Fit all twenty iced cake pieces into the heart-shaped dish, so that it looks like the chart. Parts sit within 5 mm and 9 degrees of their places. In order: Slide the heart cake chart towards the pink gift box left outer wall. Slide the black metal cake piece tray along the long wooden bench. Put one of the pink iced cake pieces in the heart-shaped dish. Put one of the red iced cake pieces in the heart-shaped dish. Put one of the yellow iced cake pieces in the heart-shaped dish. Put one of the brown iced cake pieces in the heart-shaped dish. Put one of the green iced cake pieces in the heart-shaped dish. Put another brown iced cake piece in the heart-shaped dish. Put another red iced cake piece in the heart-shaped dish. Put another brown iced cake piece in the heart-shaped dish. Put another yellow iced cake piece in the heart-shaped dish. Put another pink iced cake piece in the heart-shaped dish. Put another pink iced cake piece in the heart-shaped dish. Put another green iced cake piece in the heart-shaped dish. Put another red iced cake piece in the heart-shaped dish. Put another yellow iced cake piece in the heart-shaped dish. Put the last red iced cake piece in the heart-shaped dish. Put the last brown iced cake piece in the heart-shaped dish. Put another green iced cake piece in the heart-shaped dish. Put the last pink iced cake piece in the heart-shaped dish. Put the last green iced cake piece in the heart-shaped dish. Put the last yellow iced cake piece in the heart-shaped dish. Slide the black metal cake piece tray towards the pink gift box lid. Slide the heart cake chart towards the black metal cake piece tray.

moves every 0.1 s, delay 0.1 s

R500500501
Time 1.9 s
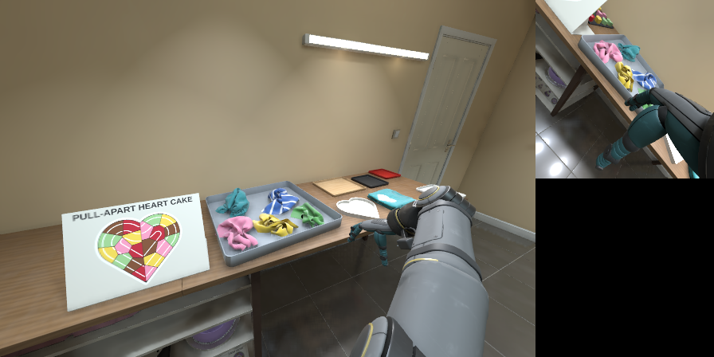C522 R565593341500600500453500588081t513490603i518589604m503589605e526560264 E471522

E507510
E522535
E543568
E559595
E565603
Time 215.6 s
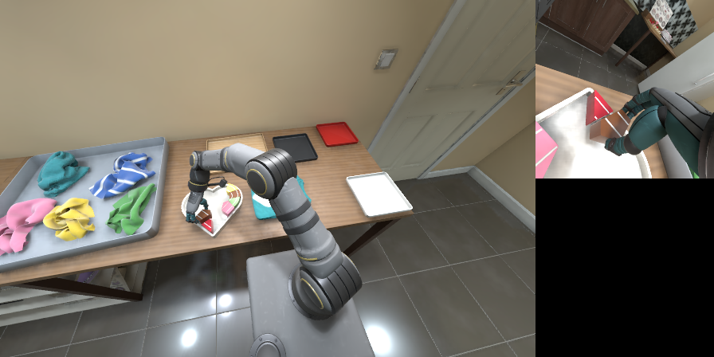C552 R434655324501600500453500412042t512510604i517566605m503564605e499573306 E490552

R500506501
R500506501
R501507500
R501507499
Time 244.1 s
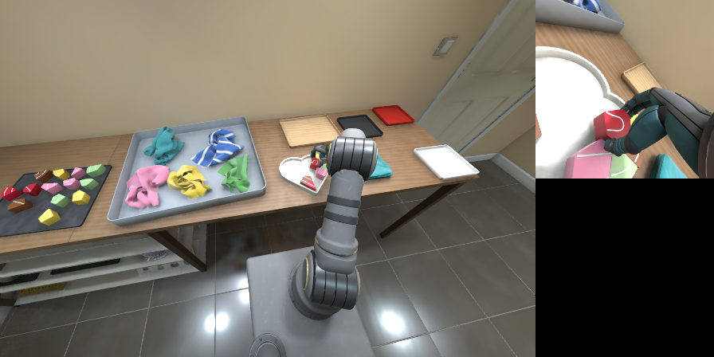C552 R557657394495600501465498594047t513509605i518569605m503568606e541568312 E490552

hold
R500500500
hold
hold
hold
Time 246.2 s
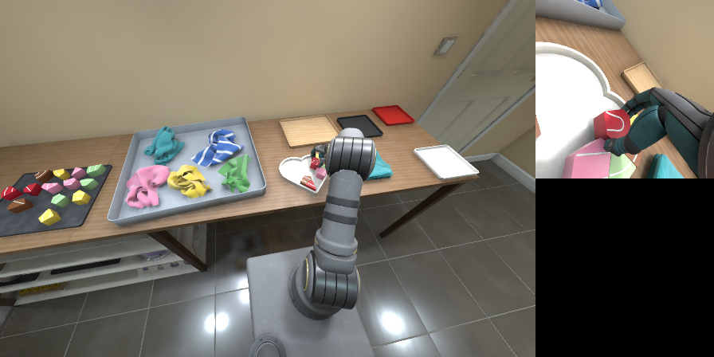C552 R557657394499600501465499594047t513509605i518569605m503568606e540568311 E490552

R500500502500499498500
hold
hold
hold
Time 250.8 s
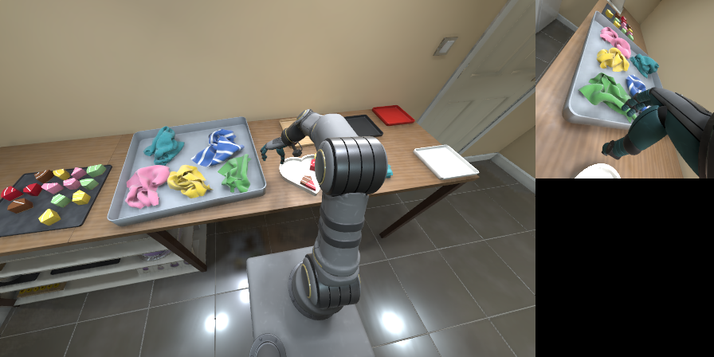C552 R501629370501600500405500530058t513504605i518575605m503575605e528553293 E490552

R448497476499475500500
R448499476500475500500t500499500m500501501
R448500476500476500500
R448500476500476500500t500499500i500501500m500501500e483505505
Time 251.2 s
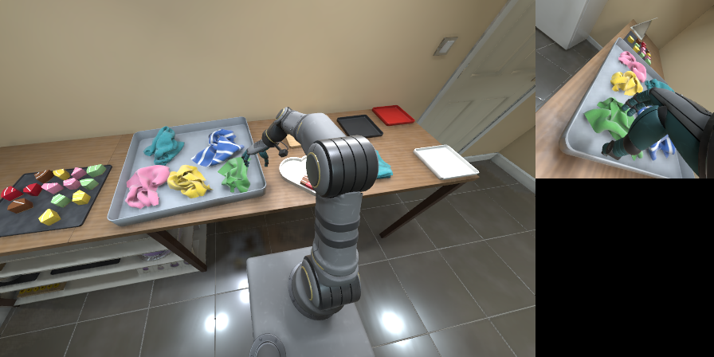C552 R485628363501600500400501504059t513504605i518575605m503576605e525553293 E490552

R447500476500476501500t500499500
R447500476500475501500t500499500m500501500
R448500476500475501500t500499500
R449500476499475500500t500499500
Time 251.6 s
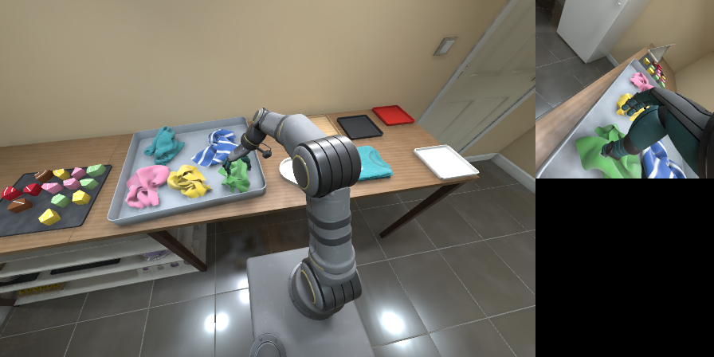C552 R469628355501600500402501478061t512503605i518576605m503577605e520555295 E490552

R449500476499476500500
R449500476500476500500t500499500i500501500m500501500
R452501477500478500500
R457501480500480500500
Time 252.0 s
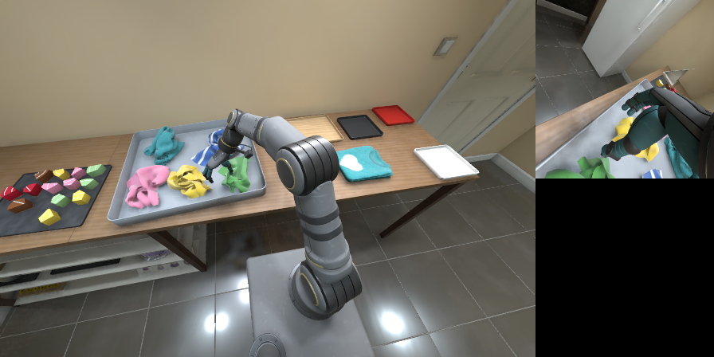C552 R453628348501600500411501454063t512502605i518577605m503577605e514559299 E490552

R467501485500484501500
R477500489500489501500
R487500494
R494499497500497500500
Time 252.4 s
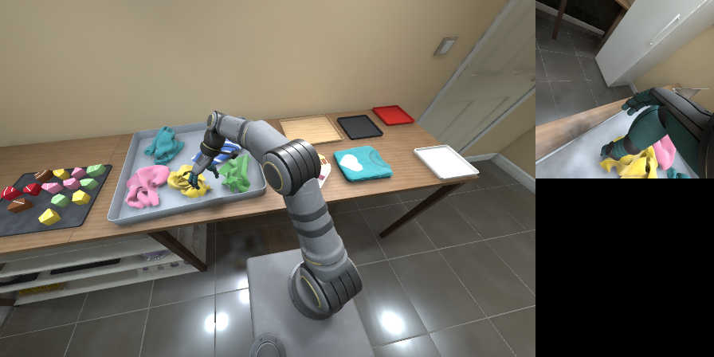C552 R443629344501600500420501440063t512502605i518577605m503578605e508563302 E490552

R498499499
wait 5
R502499501
hold
hold
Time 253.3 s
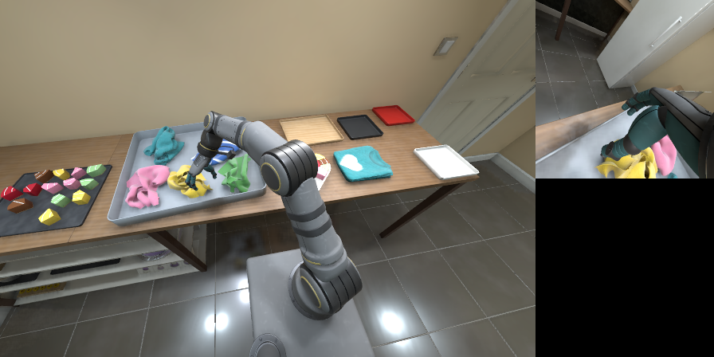C552 R441629343501600500421501438063t512502605i518577605m503578605e507564302 E490552

B500501500
B501505500
B502511500
B503518500
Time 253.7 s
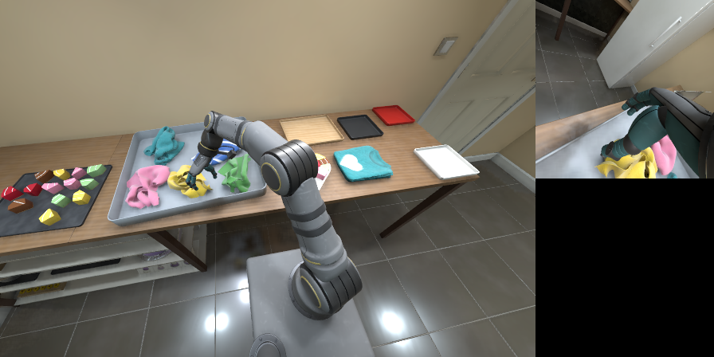C552 R441628343501600500421501438063t512502605i518577605m503578605e506564302 E490552

B503524500
B504530500
B505536500
B506541500
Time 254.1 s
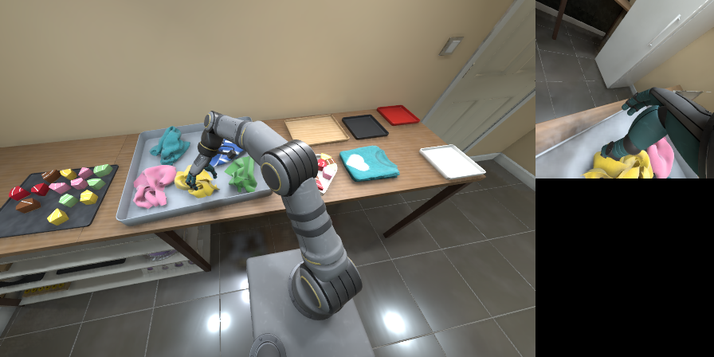C552 R441628343501600500421501438063t512502605i518577605m503578605e507564302 E490552

B506546500
B507551500
B508557501
B509561501
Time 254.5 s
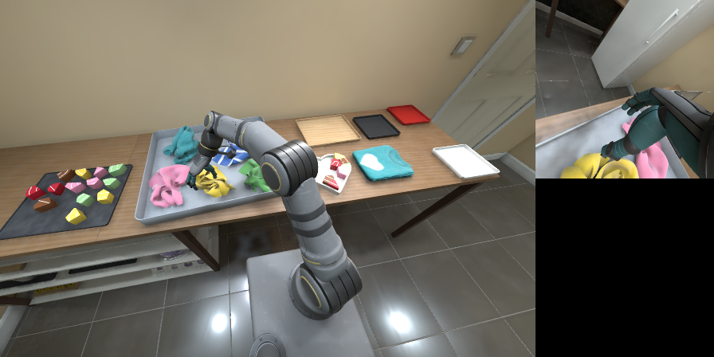C552 R441628343501600500421501438063t512502605i518577605m503578605e506564302 E490552

B509564500
B510567500
B510571500
B510574500
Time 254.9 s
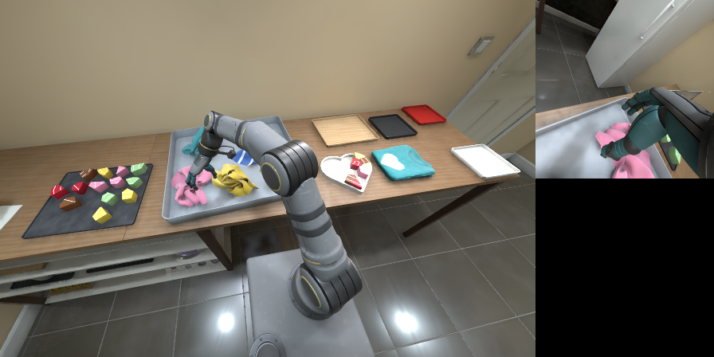C552 R441628343501600500421501438063t512502605i518577605m503578605e507564302 E490552

B510575500
B511576501
B511578501
B511579500
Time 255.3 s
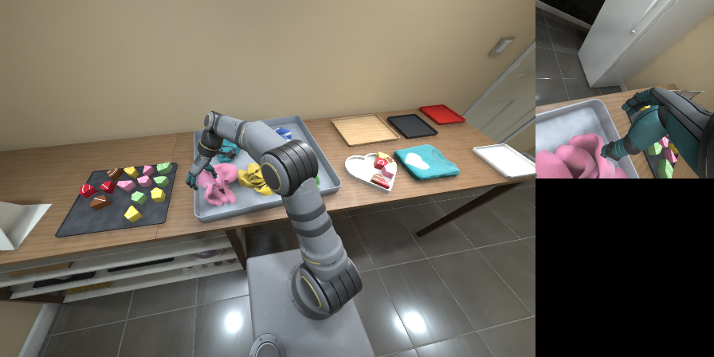C552 R442628343501600500421501438063t512502605i518577605m503578605e507564302 E490552

B511578500
B511577500
B511577500
R501499500 B511575500
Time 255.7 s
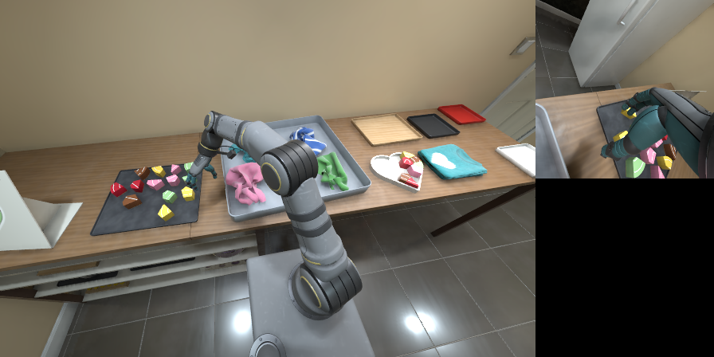C552 R442629343501600500421501438063t512502605i518577605m503578605e507564302 E490552

B511573501
B510570501
B509568500
B509564500
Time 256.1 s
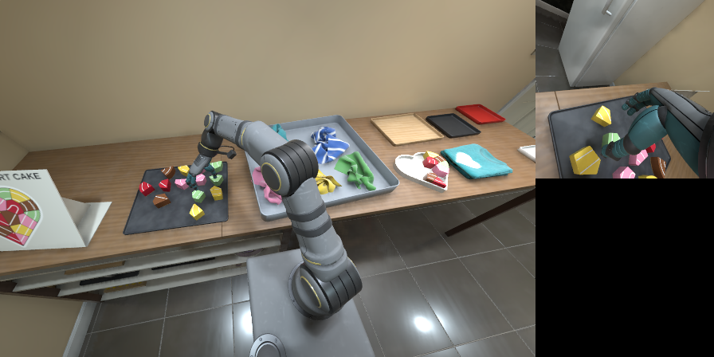C552 R442628343501600500421501438063t512502605i518577605m503578605e507564302 E490552

B509560500
B508556500
B507552500
B507547500
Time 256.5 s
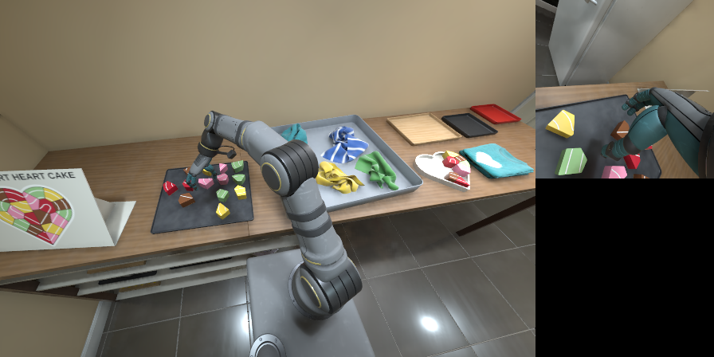C552 R442628343501600500421501438063t512502605i518577605m503578605e507564302 E490552

B506541500
B505535500
B504529501
B503524501
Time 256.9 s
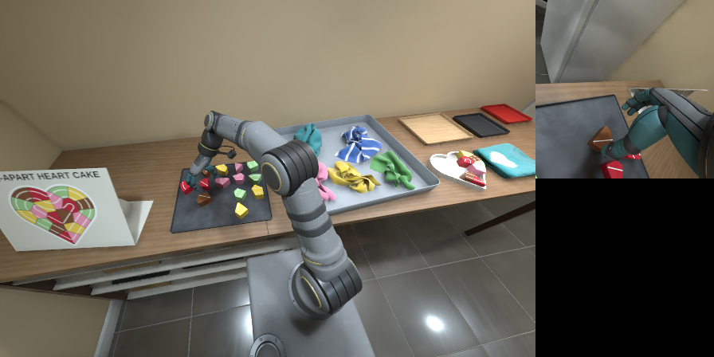C552 R442628343501600500421501438063t512502605i518577605m503578605e507564302 E490552

B502518500
B502512500
hold
hold
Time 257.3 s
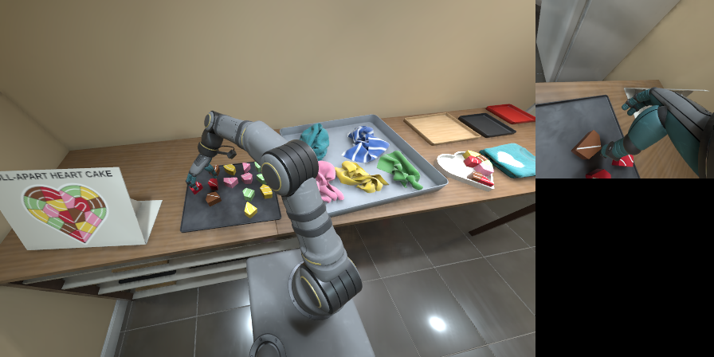C552 R442628343501600500421501438063t512502605i518577605m503578605e507564302 E490552

hold
hold
hold
hold
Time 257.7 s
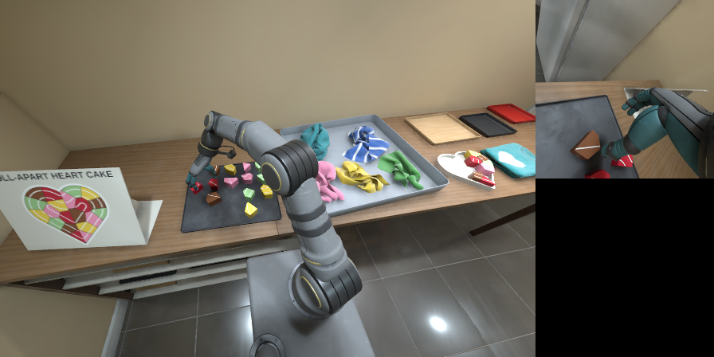C552 R442628343501600500421501438063t512502605i518577605m503578605e507564302 E490552

hold
R501503501
R501508501
R501518503
R501528504500501501500
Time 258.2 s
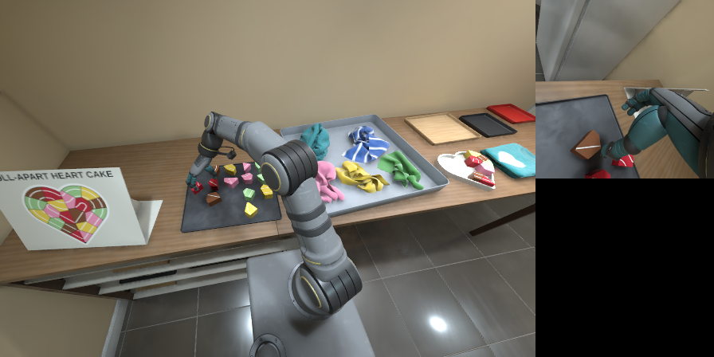C552 R441630343501600500421501438063t512502605i518577605m503578605e507564302 E490552

R501538505
R501545504
R501546503
R501542502
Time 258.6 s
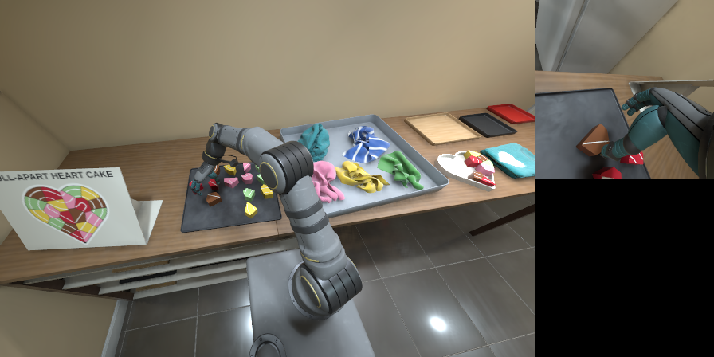C552 R441641345500600500421500439063t512502605i518577605m503578605e506567305 E490552

R501533501
R501523501
R501513501500501500500
hold
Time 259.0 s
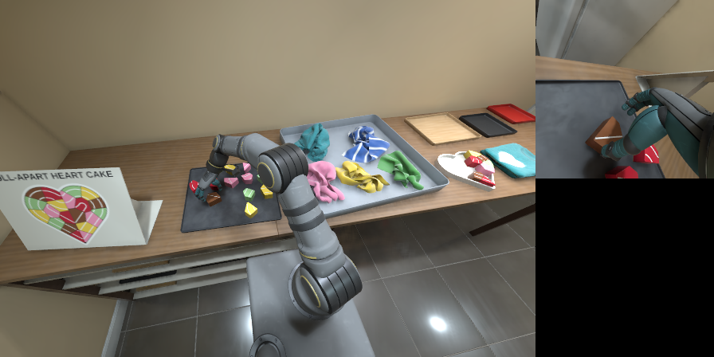C552 R441651345500600500421500439063t512502605i518577605m503578605e505571308 E490552

hold
R501500500
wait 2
R501501500
R500503500
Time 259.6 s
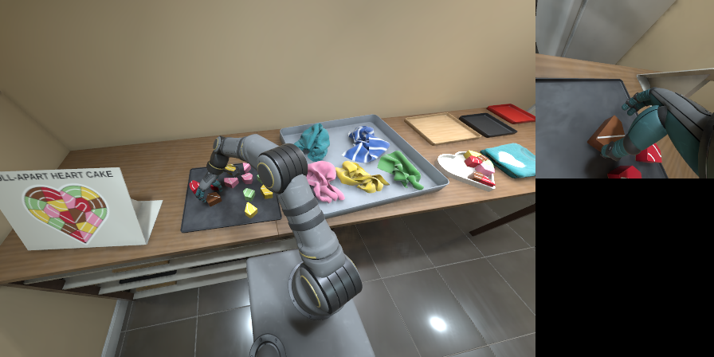C552 R441653345500600500420500440063t512502605i518577605m503578605e505572309 E490552

R499506501
R498509501500499500500
R498513501
R499515501
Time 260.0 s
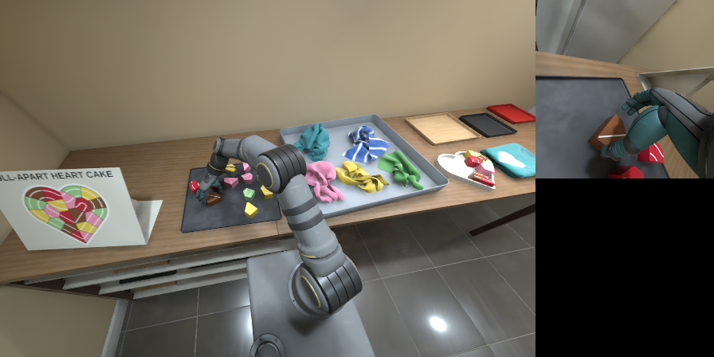C552 R441655345500600500421500439063t512502605i518577605m503578605e504573309 E490552

R500516501
R500515500
R500511501
R500508500
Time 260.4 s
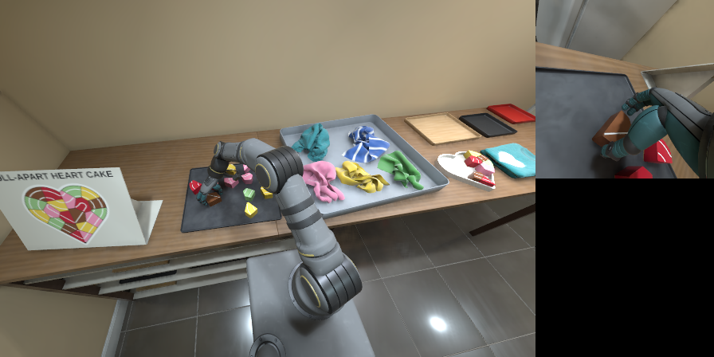C552 R441659345500600500421500439063t512502605i518577605m503578605e503575311 E490552

hold
hold
R501500500
hold
hold
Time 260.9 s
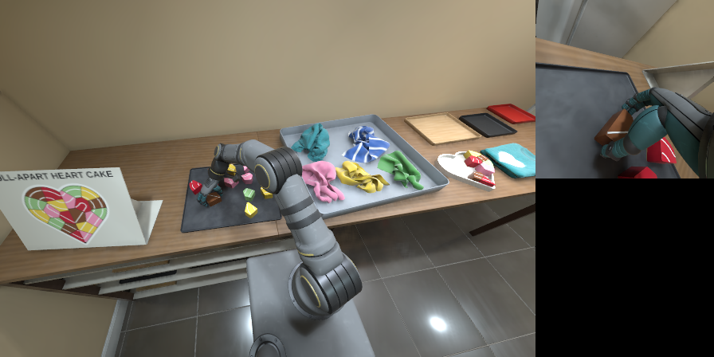C552 R440661345500600500421500439063t512502605i518577605m503578605e503576311 E490552

R502498501
hold
R503498501
R502499501
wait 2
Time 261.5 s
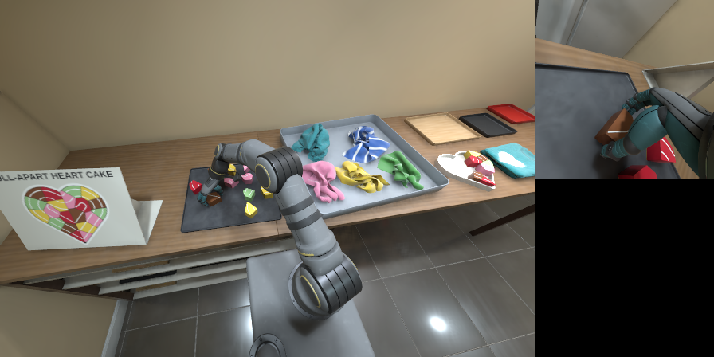C552 R441661346500600500421500439063t512502605i518577605m503578605e503576311 E490552

Rt500502500i500496500m500497500
Rt500504500i500494500m500495500
R501499500
Rt500504500i500494500m500495500
Rt500504500i500495500m500495500
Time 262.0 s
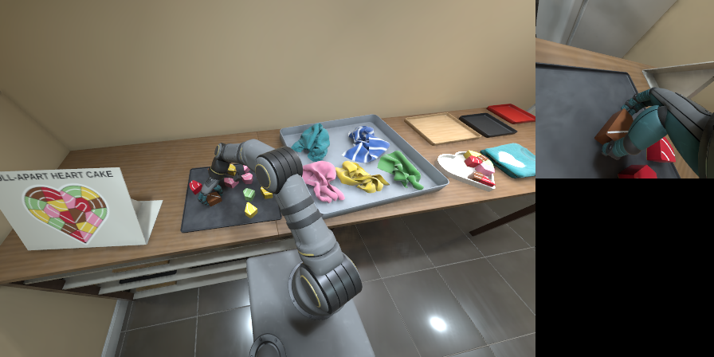C552 R441661346500600500421500439056t513504605i518572605m503574605e503576311 E490552

Ri500495500m500495500
Rt500499500i499500500m500495500
Rt500501500i499499500m500499500
Rt500506500i500497500
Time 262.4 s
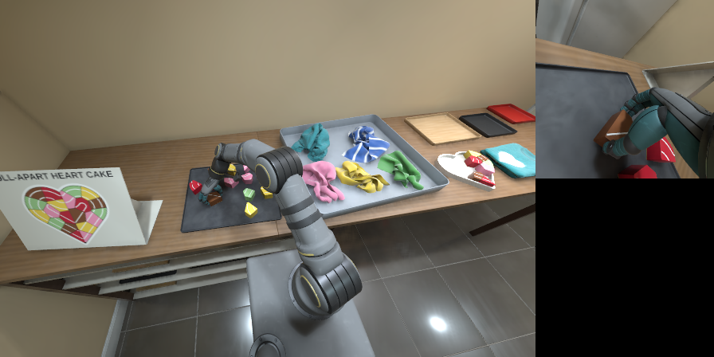C552 R441661346500600500421500439051t513505605i518569605m503569606e503576311 E490552

Rt500507500i500496500
hold
Rm500498499
Ri500496500
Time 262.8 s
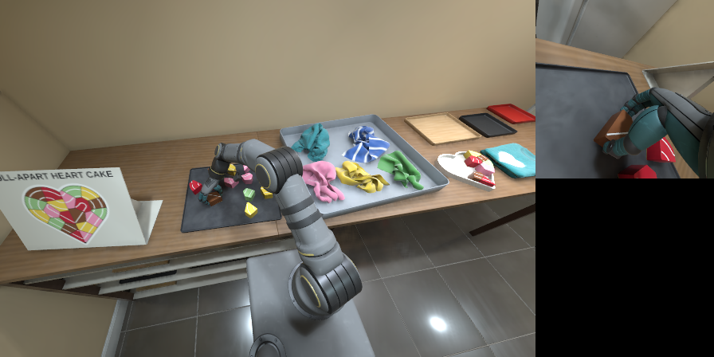C552 R441661346500600500421500439051t512506605i518569605m503569606e503576311 E490552

Rt501506500
R501495500
R501490500
R501480500
